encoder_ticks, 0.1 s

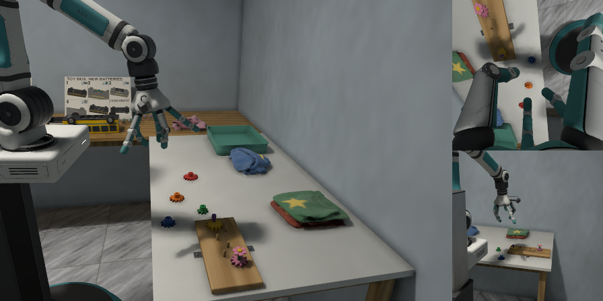R joints 12 -9 130 0 50 -135, 438 -78 290, 15 -4 -99, -55 83 -11, 56, tips 0 -36 147, 111 -36 131, 21 29 147, -21 29 146, -111 -36 131. Torso joints 652. Camera 536 -949 589, 11 93 -35, 99 -10 4
2180,1944,3529,2043,2620,509,56,0,-36,147,111,-36,131,21,29,147,-21,29,146,-111,-36,131,652

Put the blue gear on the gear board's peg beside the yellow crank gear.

2141,2031,3529,2045,2588,519,56,0,-36,147,113,-36,129,21,30,147,-21,29,147,-114,-37,128,652
